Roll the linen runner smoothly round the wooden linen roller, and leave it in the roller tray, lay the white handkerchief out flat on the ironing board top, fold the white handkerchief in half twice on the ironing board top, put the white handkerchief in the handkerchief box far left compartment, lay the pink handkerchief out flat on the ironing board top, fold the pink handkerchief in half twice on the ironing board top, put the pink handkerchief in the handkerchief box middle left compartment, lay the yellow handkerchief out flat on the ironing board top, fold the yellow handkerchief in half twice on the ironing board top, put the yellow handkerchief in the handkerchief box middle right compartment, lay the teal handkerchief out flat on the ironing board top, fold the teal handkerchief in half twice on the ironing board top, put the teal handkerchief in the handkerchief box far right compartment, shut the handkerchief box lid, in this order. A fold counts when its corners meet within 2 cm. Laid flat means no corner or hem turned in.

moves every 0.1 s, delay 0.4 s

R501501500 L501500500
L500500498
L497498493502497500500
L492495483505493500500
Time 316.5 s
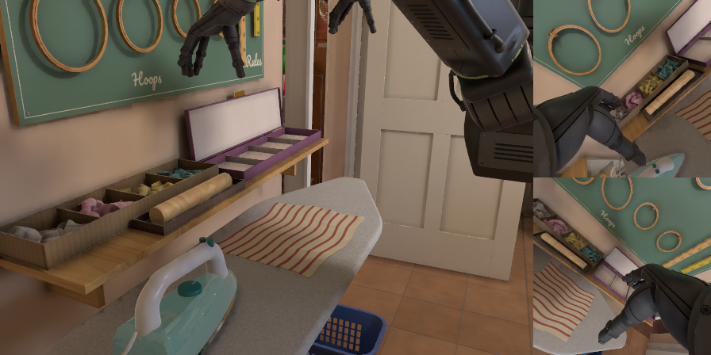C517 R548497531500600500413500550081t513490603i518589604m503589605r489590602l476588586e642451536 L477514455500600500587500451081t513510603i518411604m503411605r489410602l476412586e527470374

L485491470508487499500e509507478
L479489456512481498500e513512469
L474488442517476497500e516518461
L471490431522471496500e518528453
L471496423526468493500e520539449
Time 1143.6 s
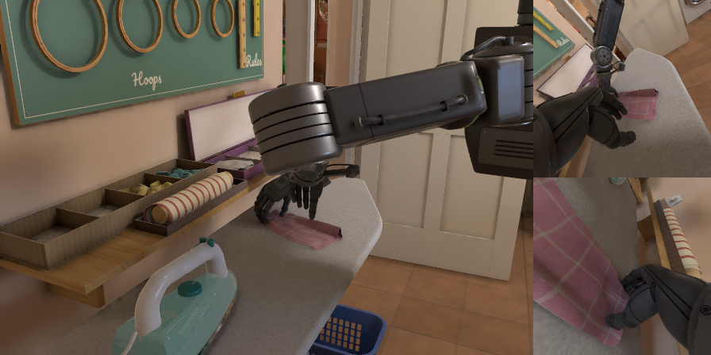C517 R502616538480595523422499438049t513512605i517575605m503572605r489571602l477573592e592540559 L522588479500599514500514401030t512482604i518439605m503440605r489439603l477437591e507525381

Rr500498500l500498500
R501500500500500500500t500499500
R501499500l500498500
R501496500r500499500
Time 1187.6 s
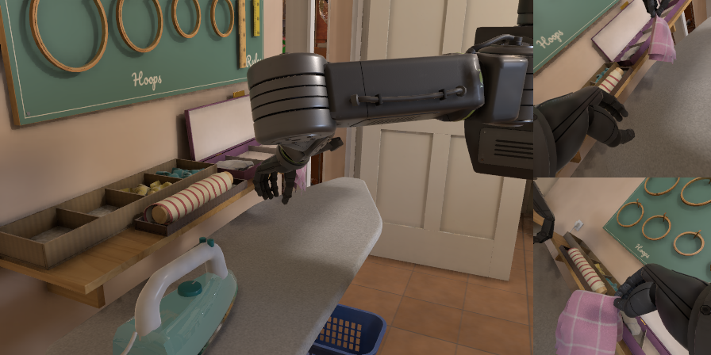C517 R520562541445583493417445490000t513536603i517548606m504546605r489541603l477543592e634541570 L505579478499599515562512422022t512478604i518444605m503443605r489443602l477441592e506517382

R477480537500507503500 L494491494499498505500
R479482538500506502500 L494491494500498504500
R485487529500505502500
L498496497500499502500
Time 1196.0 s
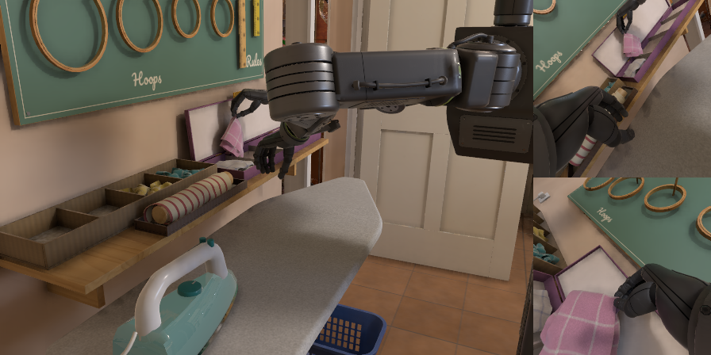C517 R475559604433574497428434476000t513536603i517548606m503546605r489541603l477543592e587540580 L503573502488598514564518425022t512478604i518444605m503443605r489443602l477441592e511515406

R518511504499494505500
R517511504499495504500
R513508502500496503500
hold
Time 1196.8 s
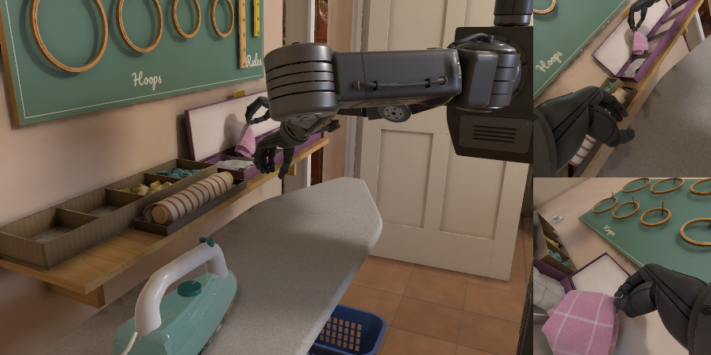C517 R485565607427567487439427469000t513536603i517548606m503546605r489541603l477543592e592546581 L503573502488598514564518425022t512478604i518444605m503443605r489443602l477441592e511515406

hold
hold
R498493501498504498500
R496485503496509496500
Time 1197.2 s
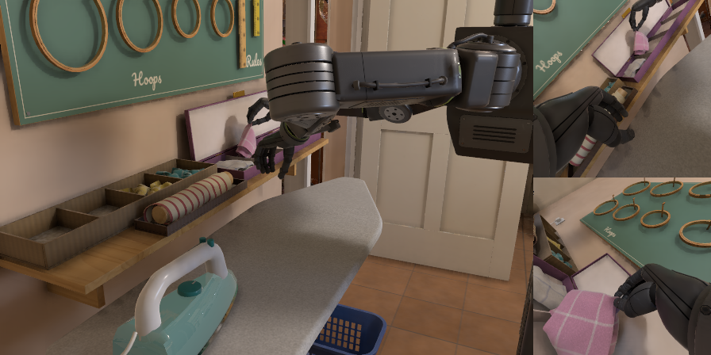C517 R486565607427567486440427468000t513536603i517548606m503546605r489541603l477543592e593547581 L503573502488598514564518425022t512478604i518444605m503443605r489443602l477441592e511515406

R494478503495513494500e514494513
R494475501494515493500
R494475499494515493500
R495477497493515493500
R496478496494515494500
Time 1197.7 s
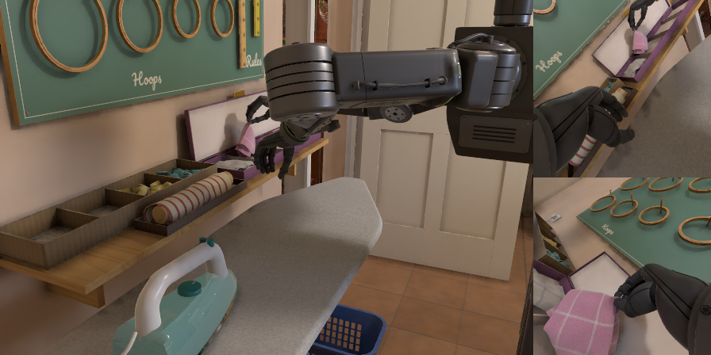C517 R485563607428568488436428472000t513536603i517548606m503546605r489541603l477543592e593546582 L503573502488598514564518425022t512478604i518444605m503443605r489443602l477441592e511515406

R498480495494514494500
R501480493496510494500
R504480491497506493500
R509480486498503492500
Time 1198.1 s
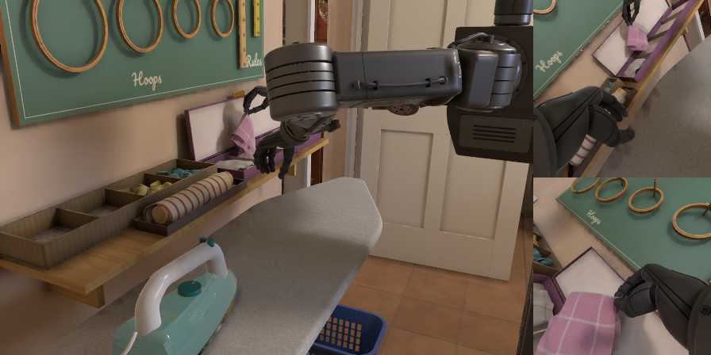C517 R483556608433574495427433488000t513536603i517548606m503546605r489541603l477543592e598543587 L503573502488598514564518425022t512478604i518444605m503443605r489443602l477441592e511514406

R514481482499501492500e514467514
R519482478500500492500
R523484476500500492500
R525487474500500491500
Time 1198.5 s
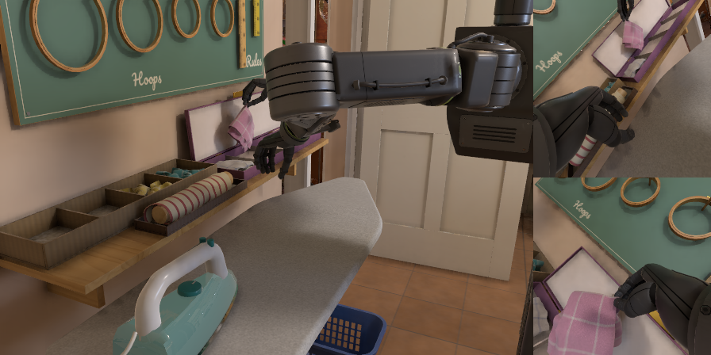C517 R483550606437578499422437498000t513536603i517548606m503546605r489541603l477543592e601534592 L503573502488598514564518425022t512478604i518444605m503443605r489443602l477441592e511514406

R524491473499500491500
R522494472499500491500
R520496471499500492500
R519497470500500492500
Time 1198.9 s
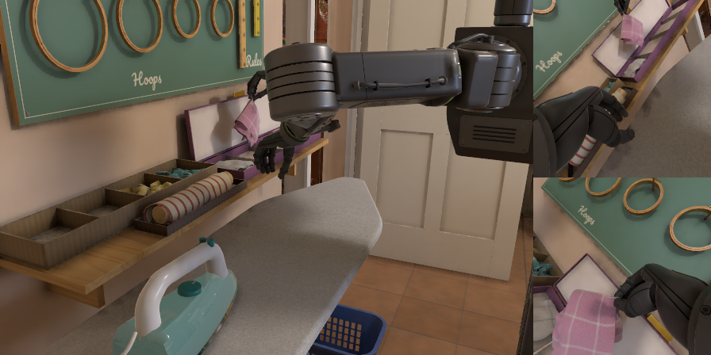C517 R489544600444583500417444499000t513536603i517548606m503546605r489541603l477543592e606524596 L503573502488598514564518425022t512478604i518444605m503443605r489443602l477441592e511515406

R519498469500500492500
R519499469500500492500
R519499468500500493500
R520498467500500493500
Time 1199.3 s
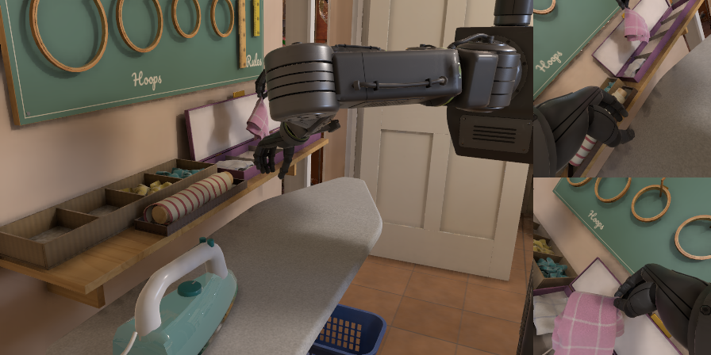C517 R496542590452588499412452499000t513536603i517548606m503546605r489541603l477543592e612520598 L503573502488598514564518425022t512478604i518444605m503443605r489443602l477441592e511515406

R520497466500500493500e502491501
R521498466500500492500
R521500465500499492500
R522500465500499492500
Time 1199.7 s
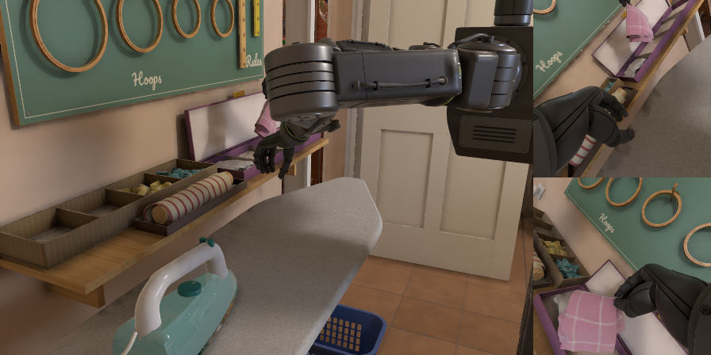C517 R501542582459591500409459500000t513536603i517548606m503546605r489541603l477543592e613520599 L503573502488598514564518425022t512478604i518444605m503443605r489443602l477441592e511515406

R523500464500499492500
R522500462500500492500
R521500461500500492500
R520500459500500492500
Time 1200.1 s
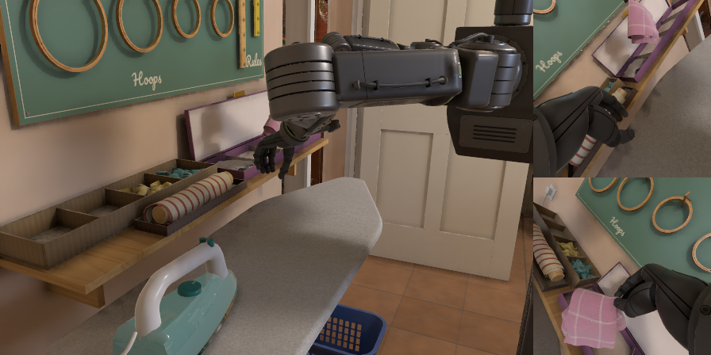C517 R507542572466594500406466499000t513536603i517548606m503546605r489541603l477543592e614517599 L503573502488598514564518425022t512478604i518444605m503443605r489443602l477441592e511514406

R519499461500500493500
R514499470
R509500483500500497500
R504500492
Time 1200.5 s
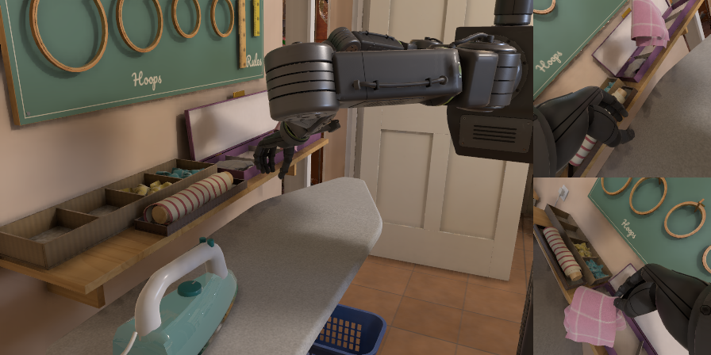C517 R514542560473596500404473499000t513537603i517548606m503546605r489541603l477543592e613516599 L503573502488598514564518425022t512478604i518444605m503443605r489443602l477441592e511514406

hold
hold
hold
hold
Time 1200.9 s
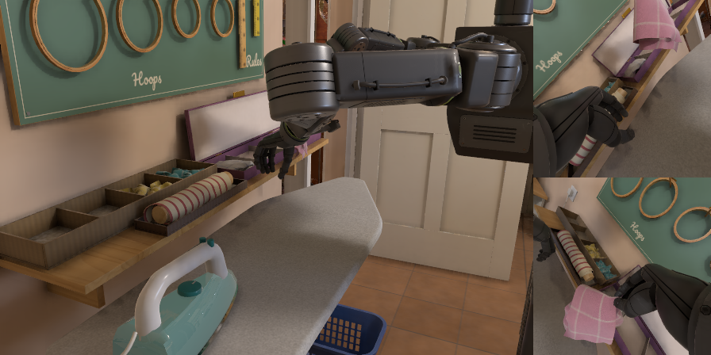C517 R518541552478598500402478500000t513537603i517548606m503546605r489541603l477543592e610515598 L503573502488598514564518425022t512478604i518444605m503443605r489443602l477441592e511514406

hold
hold
hold
hold
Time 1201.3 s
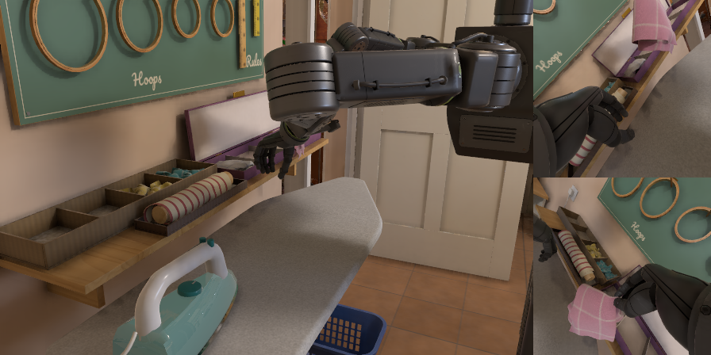C517 R518541551479598500402479499000t513537603i517548606m503546605r489541603l477543592e610514598 L503573502488598514564518425022t512478604i518444605m503443605r489443602l477441592e511514406

hold
hold
hold
hold
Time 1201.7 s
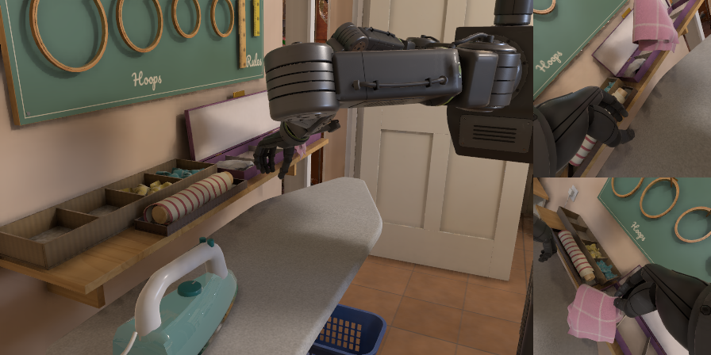C517 R518541551479598500402479499000t513537603i517548606m503546605r489541603l477543592e610514598 L503573502488598514564518425022t512478604i518444605m503443605r489443602l477441592e511514406

hold
L502501502504499495500t500502500i500498500m500498500r500498500l500498500
L503502504509498490500t500503500i500497500m500497500r500497500l500497500
L503503506512497485500t500504500i500496500m500496500r500496500l500496500
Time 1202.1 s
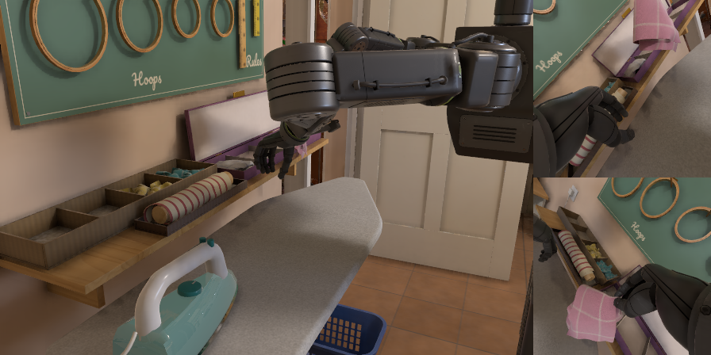C517 R518541551479598500402479499000t513537603i517548606m503546605r489541603l477543592e610514598 L503573502488598514564518425022t512478604i518444605m503443605r489443602l477441592e511514406

L504503506514497483500m500498500
L504503507514497482500t500504500i500496500m500496500r500496500l500496500
L505502508515497483500m500498500l500498500
L505502508515497483500t500504500i500496500m500496500r500496500l500496500
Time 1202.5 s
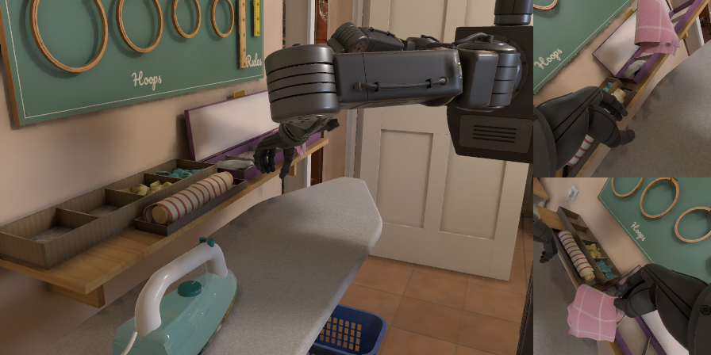C517 R518541552479598500402479499000t513537603i517548606m503546605r489541603l477543592e610514598 L504573503494598518565518426026t512480604i518442605m503441605r489441602l477439592e511515405

L504503508515497483500i500498500m500498500r500498500l500498500
L503503508515497482500t500505500i500496500m500496500r500496500l500496500
L502504508515497482500t500503500i500498500m500498500r500498500l500498500
L503504509515496482500t500505500i500495500m500495500r500495500l500495500
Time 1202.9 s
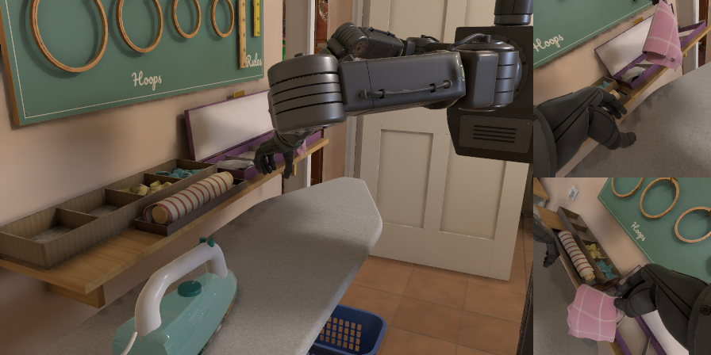C517 R518541551479598500402479499000t513537603i517548606m503546605r489541603l477543592e610514598 L505574506511594532571516431034t512484604i518437605m503438605r489437602l477435592e512518402

L504504509514496483500t500502500i500498500m500498500r500498500l500498500
L504504509514496483500t500504500i500495500m500495500r500495500l500496500
L504504508514497483500t500502500i500498500m500498500r500498500l500499500
L504504508515497482500t500505500i500495500m500495500r500495500l500496500
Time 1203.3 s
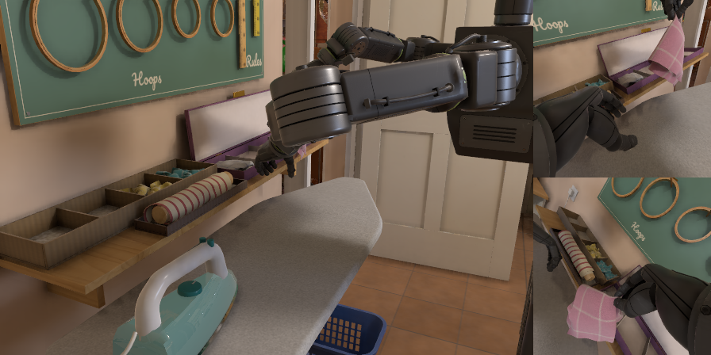C517 R518541551479598500402479499000t513537603i517548606m503546605r489541603l477543592e610514598 L507574509526584547575512436041t512488604i518434605m503434605r489433602l477432592e513521400

L504505508515497483500
L504505509516497484500
L505505509517497486500l500499500
L505506509518496488500
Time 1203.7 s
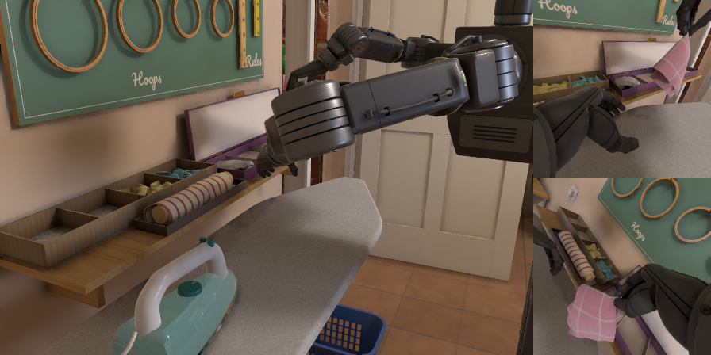C517 R518541551479598500402479499000t513537603i517548606m503546605r489541603l477543592e610514598 L508575512539570560580507440049t512491604i518430605m503430605r489429602l477428592e514526400

L505506509519496488500
L504506509519496489500
L503505508519496488500
L502506509519496489500
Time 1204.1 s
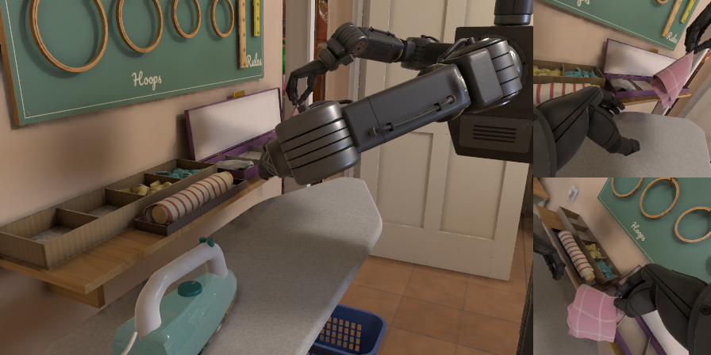C517 R518541551479598500402479499000t513537603i517548606m503546605r489541603l477543592e610514598 L509576515547552571582503443056t512495604i518426605m503426605r489426602l477424592e516533400

L502506509519495488500
L503506510519495489500
L503506510519495488500
L503506511519496489500e527541516
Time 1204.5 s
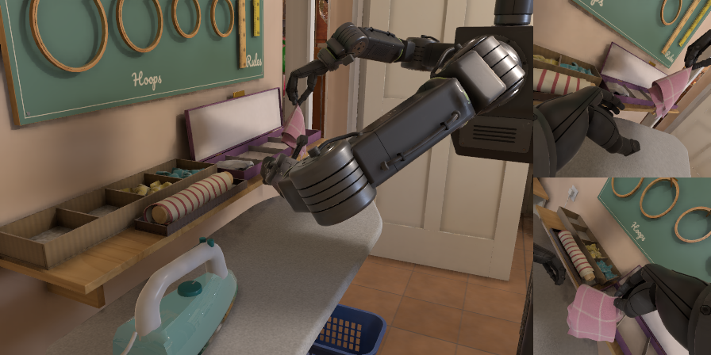C517 R518541551479598500402479499000t513537603i517548606m503546605r489541603l477543592e610514598 L510577519550531581584504447056t512495604i518426605m503426605r489426602l477424591e521547400

Re501496500 L503506512519496488500e527539519
L503506512519496488500e526536521
L503506512519495488500e525532522
L503506512518495489500e524529524
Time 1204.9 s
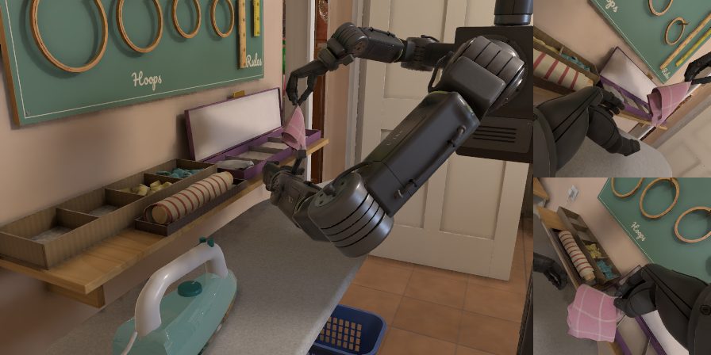C517 R518541551479598500402479499000t513537603i517548606m503546605r489541603l477543592e610514598 L511577522549508587587503451056t512495604i518426605m503426605r489426602l477424591e529560402

L503506511517496489500
L503504508513497492500
hold
hold
